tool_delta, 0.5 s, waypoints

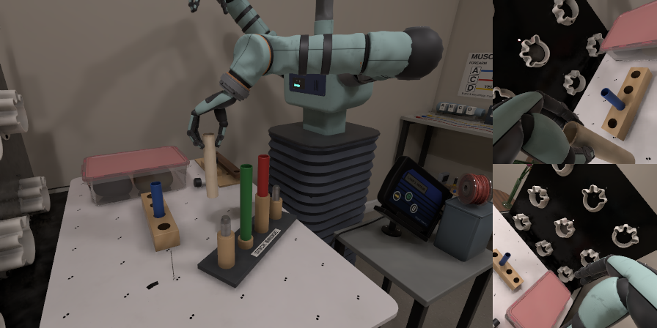R -106 -128 908, 0 100 0, -85 0 -52, 81, tips 13 -10 103, 18 89 104, 3 89 105. L -79 173 570, -1 100 -2, 99 1 11, 20, tips 12 -23 104, 17 -57 105, 3 -55 105. Base. Camera 429, 0 36 93, 100 -1 0

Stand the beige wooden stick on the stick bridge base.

R500500500500500500500 L568597492499502542485t501489497i500508498m500503499
